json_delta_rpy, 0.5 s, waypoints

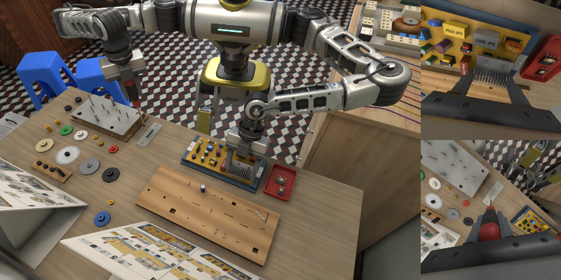R 327 -249 188, 0 0 -100, -61 79 0, 29. L 427 102 39, 33 -7 -94, 21 98 0, 69. Base. Camera 838 124 673, -61 -17 -77, -24 97 -2

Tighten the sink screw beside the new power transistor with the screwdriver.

{"right": {"position": {"x": 0.1, "y": 0.2, "z": 0.1}, "grip": 0.00}, "left": {"position": {"x": 0.1, "y": 0.3, "z": -5.2}, "rotation": {"roll": 0.0, "pitch": 0.1, "yaw": 0.0}, "grip": 0.54}, "base": {"forward": 0.1, "left": 0.0, "turn_left": 0.0}}
